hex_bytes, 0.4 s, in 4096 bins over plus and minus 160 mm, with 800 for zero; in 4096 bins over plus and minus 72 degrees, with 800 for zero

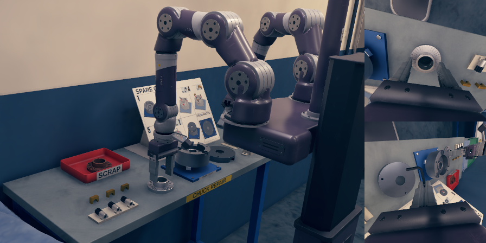R 194 473 1482, -47 71 -52, -47 -71 -53, 5. L -29 567 1182, 0 100 0, -65 0 -76, 65. Base. Camera 616, 2 30 95, 100 -7 0

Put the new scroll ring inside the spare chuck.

800800800800800800FFF7EB80986A8007F67A7622800800800
